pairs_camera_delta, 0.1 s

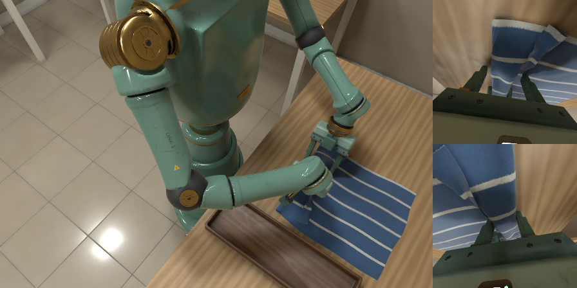R 268 113 948, 23 19 95, -80 -53 30, 45. L 315 58 982, -23 79 57, 79 49 -36, 72. Base. Camera 878, 0 -54 -84

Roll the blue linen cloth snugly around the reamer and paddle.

R: position x=-3 y=-6 z=-4 rotation rx=+3.0 ry=-3.4 rz=+2.2 grip=-2 | L: position x=-3 y=-4 z=-2 rotation rx=-3.5 ry=+3.3 rz=-2.2 grip=+3
